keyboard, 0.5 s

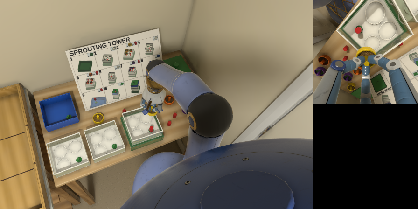R 59 891 496, 1 100 0, -64 1 77, 7, tips 0 -10 146, 11 6 147, -10 6 147. Base. Camera 1047, 7 86 50, 100 -9 0

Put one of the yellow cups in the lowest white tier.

> a17 f52 w2 e2 x7
